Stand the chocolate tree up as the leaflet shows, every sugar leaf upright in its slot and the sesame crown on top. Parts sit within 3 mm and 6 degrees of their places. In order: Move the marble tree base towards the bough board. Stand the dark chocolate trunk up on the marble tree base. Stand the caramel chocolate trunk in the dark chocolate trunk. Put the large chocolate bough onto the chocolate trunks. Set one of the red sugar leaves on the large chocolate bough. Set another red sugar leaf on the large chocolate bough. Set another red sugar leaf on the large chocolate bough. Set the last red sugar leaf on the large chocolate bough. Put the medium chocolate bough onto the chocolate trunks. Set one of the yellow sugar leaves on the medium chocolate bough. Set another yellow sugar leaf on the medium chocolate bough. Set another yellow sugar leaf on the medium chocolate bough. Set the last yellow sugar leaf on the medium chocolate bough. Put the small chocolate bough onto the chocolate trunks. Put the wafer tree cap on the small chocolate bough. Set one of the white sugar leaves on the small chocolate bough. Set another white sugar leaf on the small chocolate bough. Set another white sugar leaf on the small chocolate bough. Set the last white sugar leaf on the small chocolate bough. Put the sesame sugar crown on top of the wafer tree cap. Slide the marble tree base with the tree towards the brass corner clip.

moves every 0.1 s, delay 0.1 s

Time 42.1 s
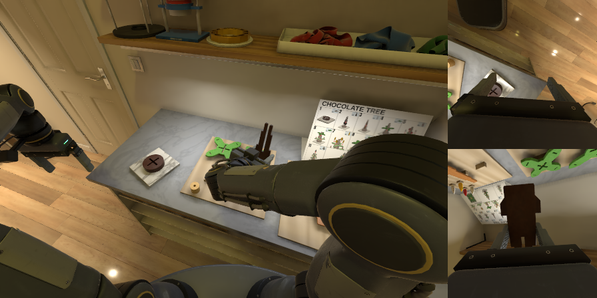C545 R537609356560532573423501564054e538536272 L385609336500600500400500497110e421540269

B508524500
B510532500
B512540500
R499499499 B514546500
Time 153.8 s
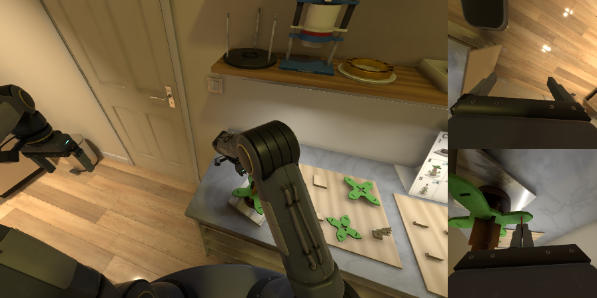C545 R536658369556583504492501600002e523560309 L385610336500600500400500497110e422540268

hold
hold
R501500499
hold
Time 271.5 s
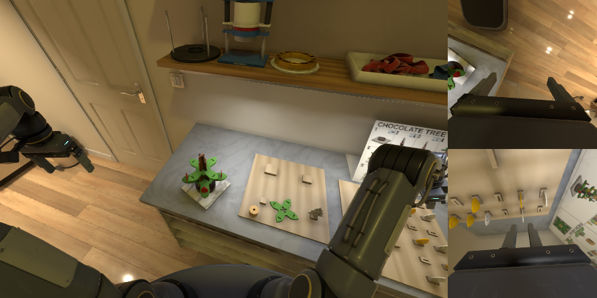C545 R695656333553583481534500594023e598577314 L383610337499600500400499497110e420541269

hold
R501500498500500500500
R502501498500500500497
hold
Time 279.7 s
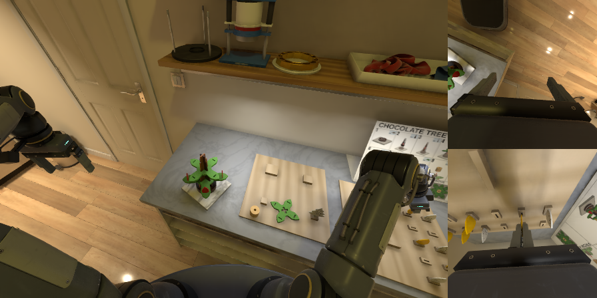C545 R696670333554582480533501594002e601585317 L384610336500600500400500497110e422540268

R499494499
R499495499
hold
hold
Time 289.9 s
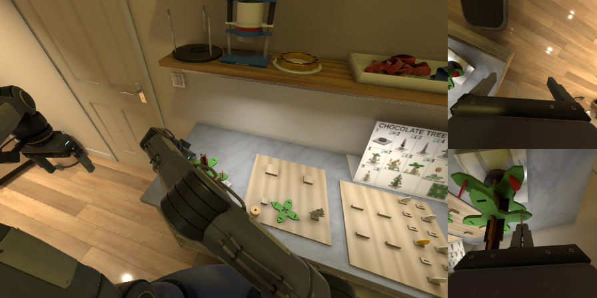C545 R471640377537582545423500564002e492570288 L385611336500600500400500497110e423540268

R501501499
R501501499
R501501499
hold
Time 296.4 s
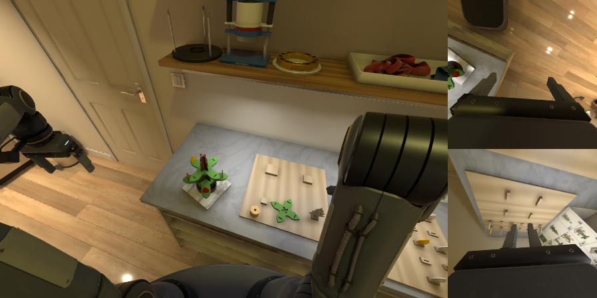C545 R633643323557582497505501600022e557541291 L384610336500600500400500497110e422540269

R544507484500507500500
R543509484500507500500
R543509483500507500500
R541508484501507500500
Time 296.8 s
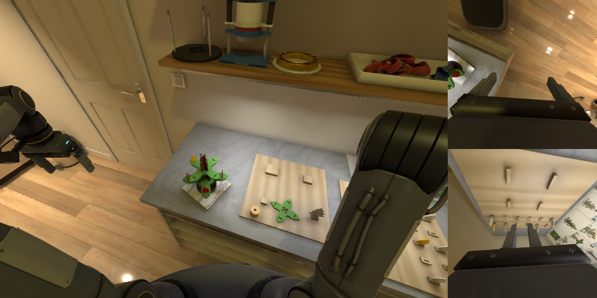C545 R651647316556582491515501599022e569545297 L384610336500600500400500497110e422540269

R542508484501507499500
R543508484500507499500
R543508484500507500500
R542508485500507500500
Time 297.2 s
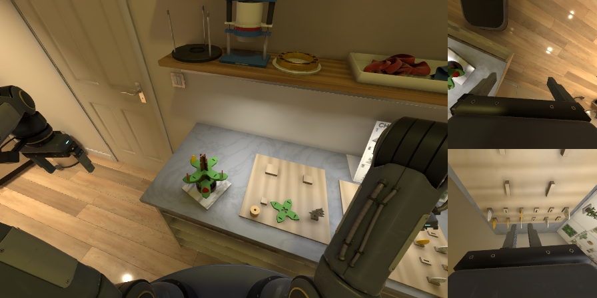C545 R669651310555582484526501597022e583552300 L384610336500600500400500497110e422540269

R539511485500506500500
R531522489500504500500
R520530494
R509522498
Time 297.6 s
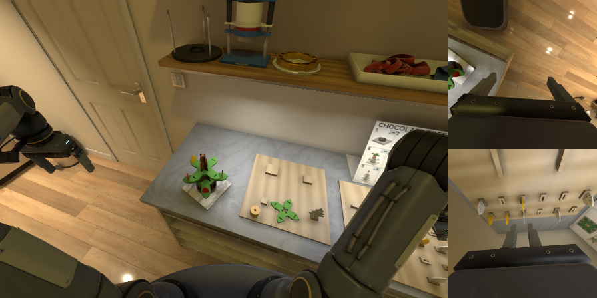C545 R683657305553582480533501594022e592560303 L384610336500600500400500497110e422540269

R502507499
hold
hold
R499500499500501500500
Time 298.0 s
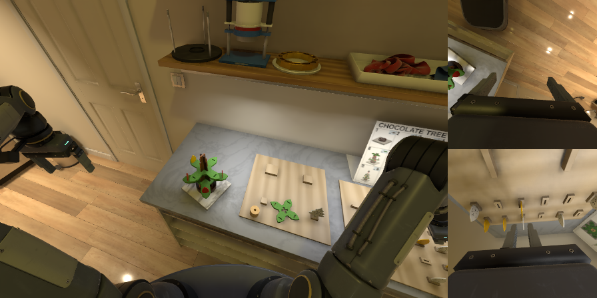C545 R686663305553582480533501594022e596564305 L384610336500600500400500497110e422540269

hold
R500503499
R502508499
R502509498
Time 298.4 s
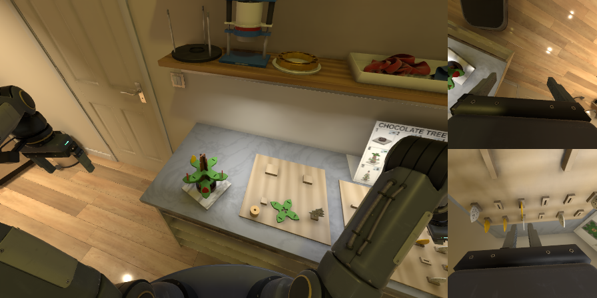C545 R686664305553582480534501594022e596565306 L384610336500600500400500497110e422540269

hold
R500500499
hold
hold
hold
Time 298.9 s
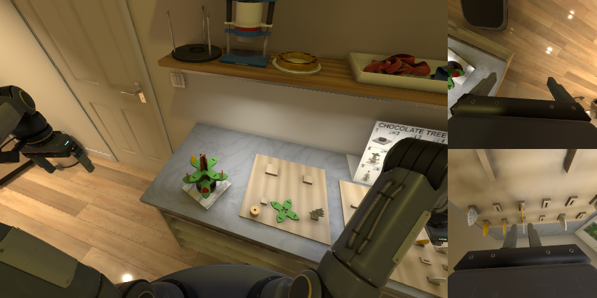C545 R686666305553582480534501594022e597566306 L384610336500600500400500497110e422540269

hold
R499500499
R498500499
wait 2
R500499499
hold
R499501499
R499504500501499500500
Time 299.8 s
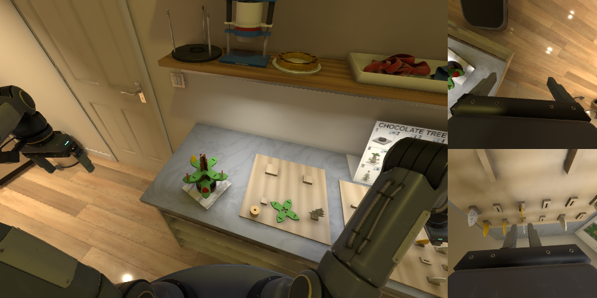C545 R686666305553582480534501594022e597566306 L384610336500600500400500497110e422540269

R499505500
R499505499
R499505499
R500505499
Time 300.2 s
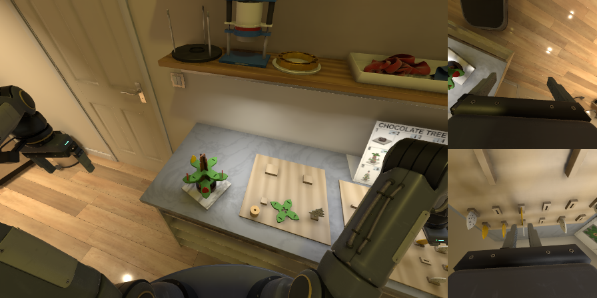C545 R686668305553582481533500594022e597567307 L384610336500600500400500497110e422540269

R500505499
R500505500
R500505500
R500505499
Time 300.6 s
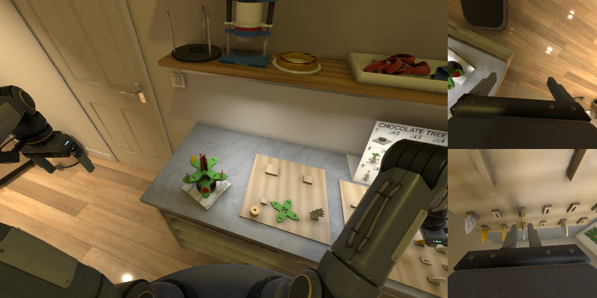C545 R686671305553582481533500594022e598569308 L384610336500600500400500497110e422540269

R499506499
R499505499
R499504499
hold
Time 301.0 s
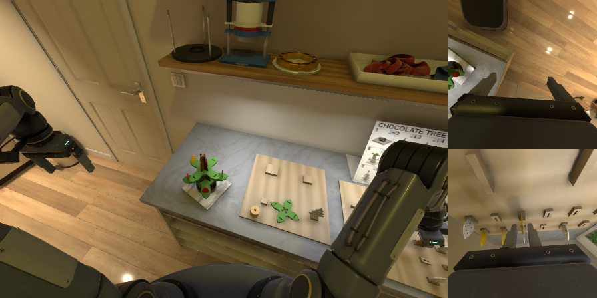C545 R686673305553582481533500594022e599571309 L384610336500600500400500497110e422540269

hold
hold
R500500499500500500497
R500500500500500500508
hold
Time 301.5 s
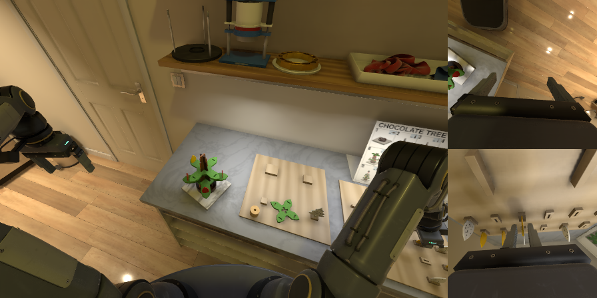C545 R686674305553582481533500594019e599571309 L384610336500600500400500497110e422540269

R499499499500500500497
R499499499
hold
hold
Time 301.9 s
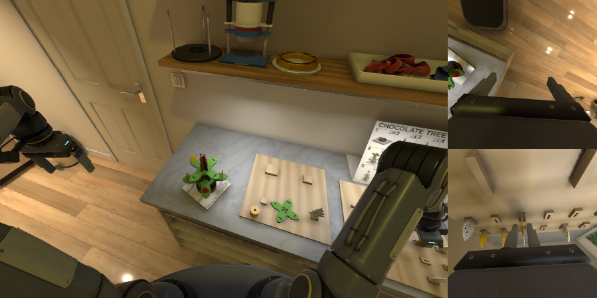C545 R686674305553582481533501594016e599571309 L384610336500600500400500497110e422540269

R500499499501500499497
hold
R499499499500500500500
hold
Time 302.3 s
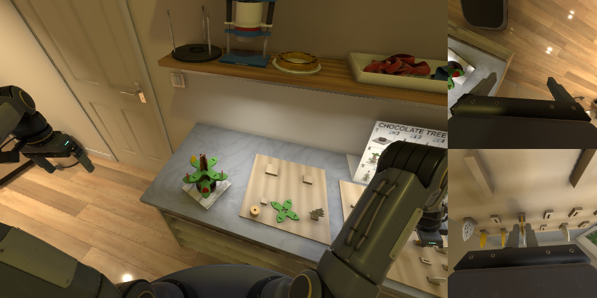C545 R686674305554582481533500594013e599571309 L384610336500600500400500497110e422540269

hold
R500500499500500500497
R500500499500500500496
hold
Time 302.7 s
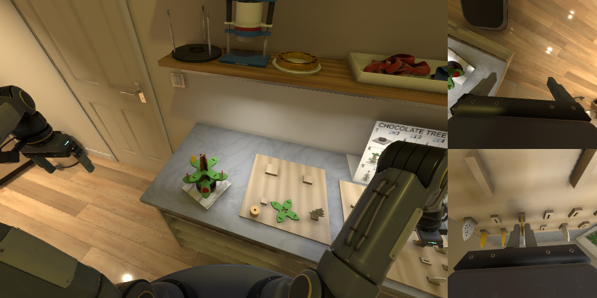C545 R686674305554582481533500594009e599571309 L384610336500600500400500497110e422540269

R500499499500500500497
hold
R499499499500500500497
hold
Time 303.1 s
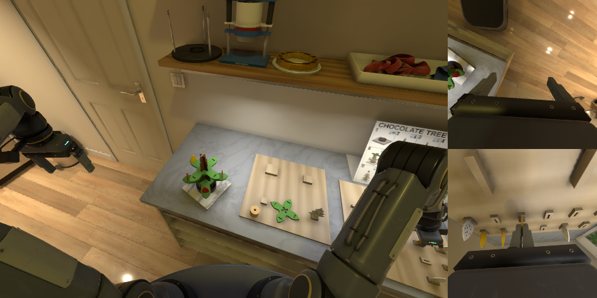C545 R686674305554582481533500594002e599571309 L384610336500600500400500497110e422540269

hold
R500499499500500500508
hold
hold
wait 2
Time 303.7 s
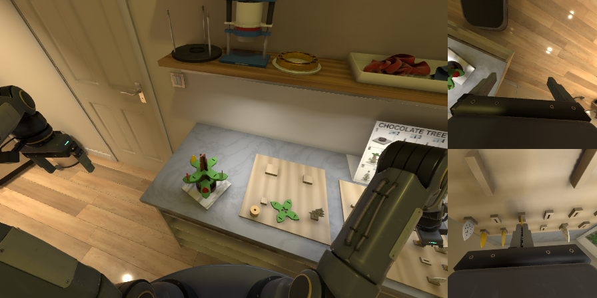C545 R686674305554582481533500594002e599571309 L384610336500600500400500497110e422540269

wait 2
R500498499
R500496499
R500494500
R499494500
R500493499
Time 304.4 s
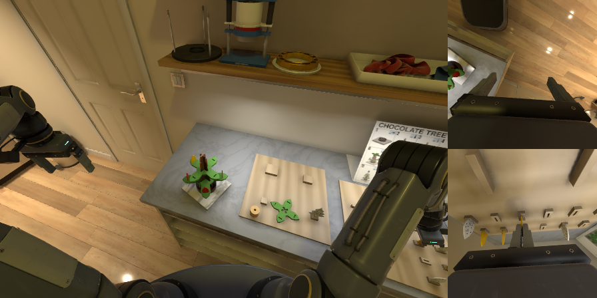C545 R686672305554582481533500594002e598570309 L384610336500600500400500497110e422540269

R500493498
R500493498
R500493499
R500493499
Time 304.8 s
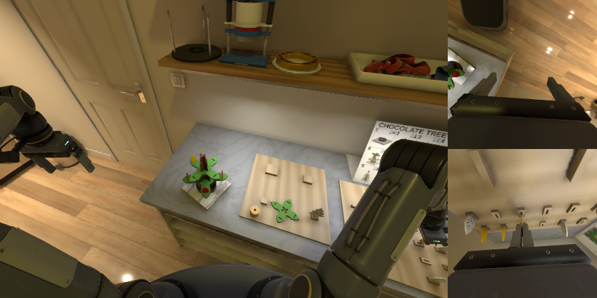C545 R686670305554582481533500594002e597568308 L384610336500600500400500497110e422540269

R500494499500500500508
R500495499
hold
R499498499
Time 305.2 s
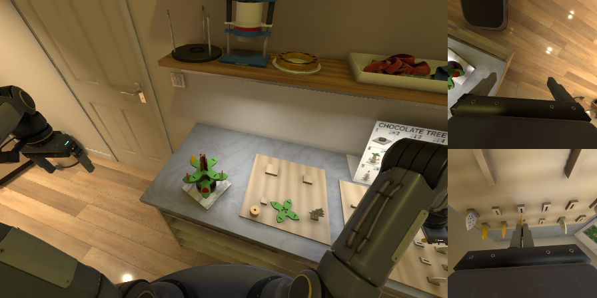C545 R686668305554582481533501594002e597567307 L384610336500600500400500497110e422540269

hold
R500499499
hold
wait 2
R493495501501499500500
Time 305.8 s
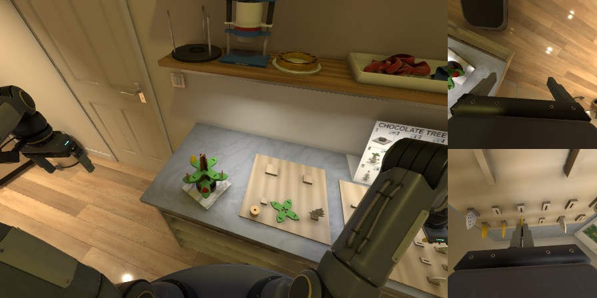C545 R686668305554582481533501594002e597567307 L384610336500600500400500497110e422540269

R485489504501497500500e489486494
R475481507500494500500
R467476509500492500500
R463474510500492500500
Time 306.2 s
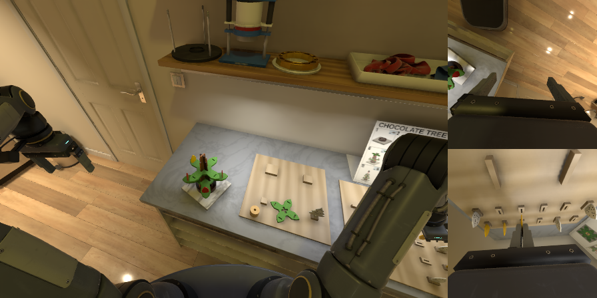C545 R680663307554582484528500596002e592561305 L384610336500600500400500497110e422540269

R462476509500492500500
R461483510500492500500
R460490511500492500500
R458492512499491500500
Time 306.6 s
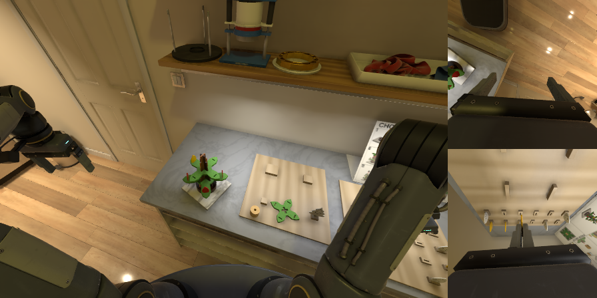C545 R662653312556582492515499599002e575548299 L384610336500600500400500497110e422540269

R458491511499491500500
R457490511500492500500
R455490511500492500500
R457492511500492500500
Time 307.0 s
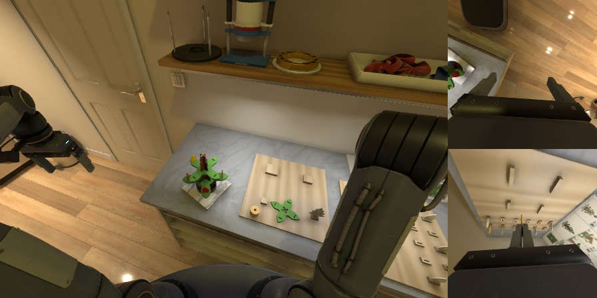C545 R643649317557582499502500600002e560543295 L384610336500600500400500497110e422540269

R457493510500492500500
R456492511500491500500e471491482
R457492511500491500500
R459492511500492500500
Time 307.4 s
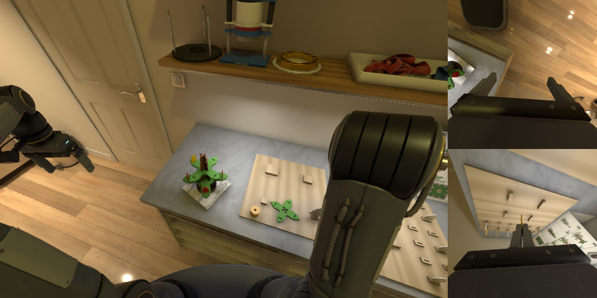C545 R627647322557582506490500600002e550540290 L384610336500600500400500497110e422540269

R459492512500492500500
R457492512500491501500
R458493510500491501500
R457492511500491500500
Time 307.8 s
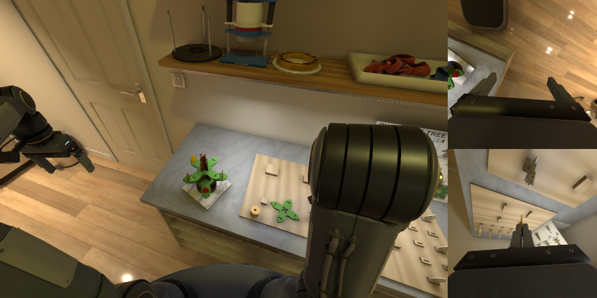C545 R607643327555582514476500597002e537538278 L384610336500600500400500497110e422540269

R457492511500492500500
R457492512500492500500
R458492512500492501500e492499479
R456491512500491501500
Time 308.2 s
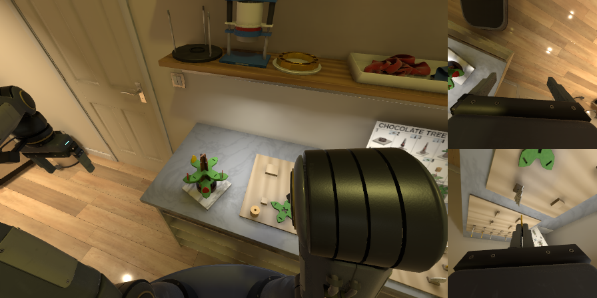C545 R590640332554582520466500594002e530538271 L384610337500600500400500497110e422540269

R456491512500491500500
R456491512500491500500
R457492512500491501500
R457492511500491501500
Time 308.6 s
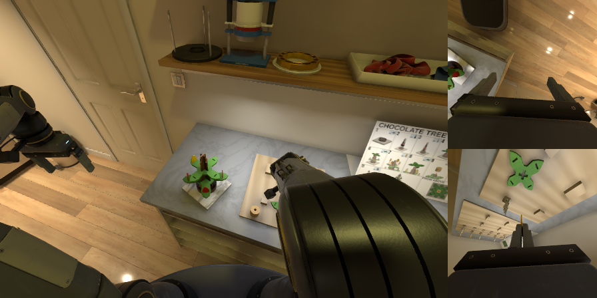C545 R571636337551582526454500589002e526538263 L384610337500600500400500497110e422540269

R457491510500492500500e496501492
R458491510500492500500
R458492511500491500500
R459492511500491501500
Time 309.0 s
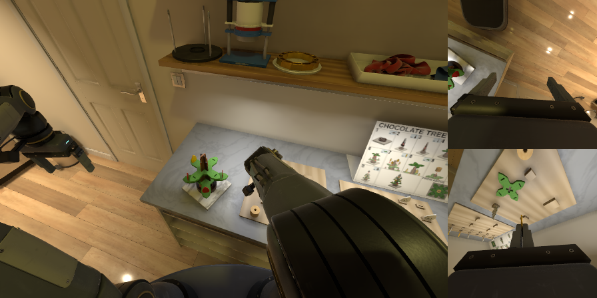C545 R550632343547582533442500582002e523539259 L385610337500600500400500497110e422540269

R458491511500491501500
R456491511500491500500
R457491511500492500500
R457492512500492500500
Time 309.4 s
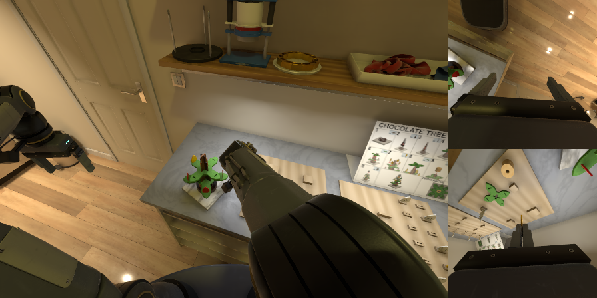C545 R534629347543582538433500574002e521540259 L385610337500600500400500497110e422540269

R458494512500492501500
R458497512500494501500
R457500513500496501500
R457501514500497500500
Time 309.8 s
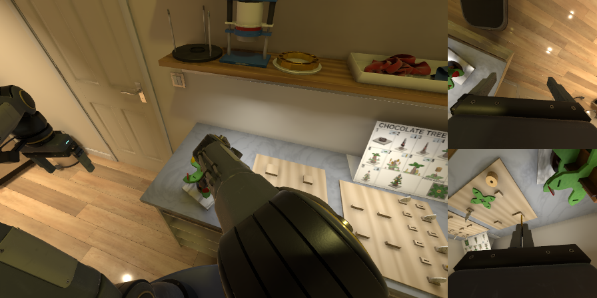C545 R513626353538582542425500566002e512544263 L385610337500600500400500497110e422540269

R459502514
R465510511501498500500
R475518508501498501500
R486519504
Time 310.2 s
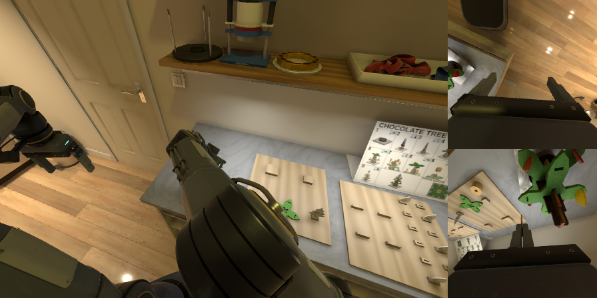C545 R496630358538582544423501564002e503551268 L385610336500600500400500497110e423540269

R496516501
R500509499
hold
hold
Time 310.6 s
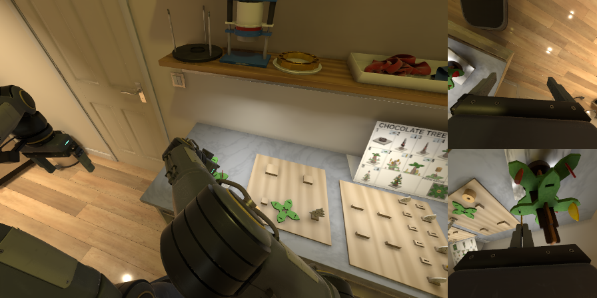C545 R494636359536582544423500564002e501553269 L385610336500600500400500497110e423540269

hold
hold
R502499499
R503499499
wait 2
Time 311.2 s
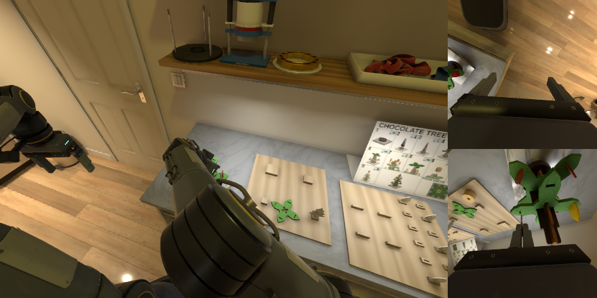C545 R494635359536582544423500564002e501552269 L385610336500600500400500497110e423540269

hold
R501500499
R501501498
R502502498500499500500
R502502498
R502502498
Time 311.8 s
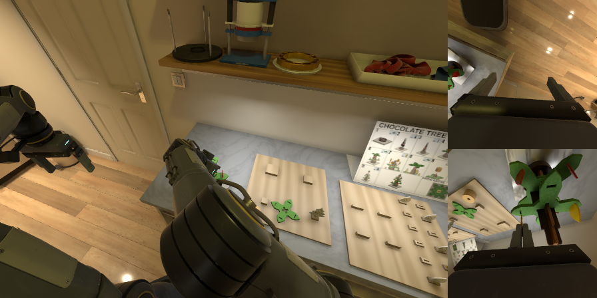C545 R494636359536582544423500563002e501552269 L385610336500600500400500497110e423540269

R501503498
R501503498500499500500
R502502498
R502501498
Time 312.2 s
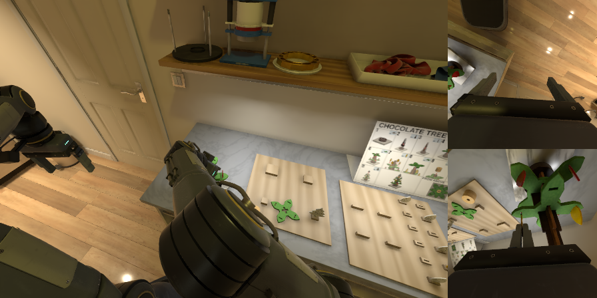C545 R495638359536582545422500562002e501552269 L385610336500600500400500497110e423540269

R501501499
R501501499
hold
hold
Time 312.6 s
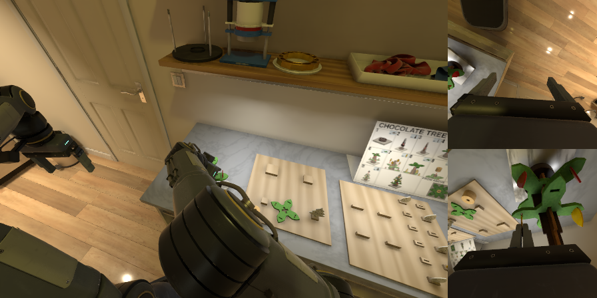C545 R495638358536582545422500562002e501553269 L385610336500600500400500497110e423540269

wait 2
R501499500
R502500500
R502501500
R501501499
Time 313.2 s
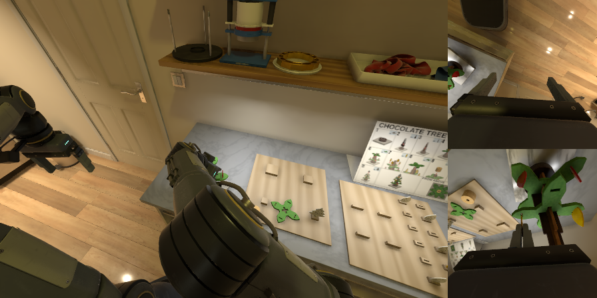C545 R495639359536582545422500562002e501553269 L385610336500600500400500497110e423540269

R501502498
R501502498
R501502499
hold
